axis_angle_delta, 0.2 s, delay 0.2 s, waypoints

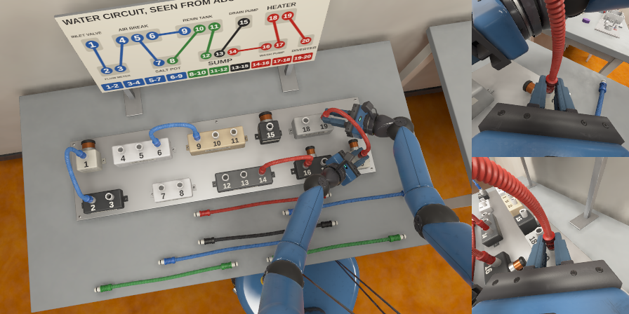R 617 -102 119, 45 79 -42, 87 -49 1, 20. L 478 -188 92, 39 -82 -42, -90 -43 0, 20. Base. Camera 270 260 1361, 21 -4 -98, -16 -99 0

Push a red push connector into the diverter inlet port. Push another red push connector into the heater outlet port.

right position: 0.1 0.2 -0.5; rotation: -0.46 0.88 0.10 0.6; gripper: 0.0
left position: 0.0 0.0 -0.5; rotation: 0.84 0.22 -0.50 1.4; gripper: 0.0
base: 0.0 0.0 0.0
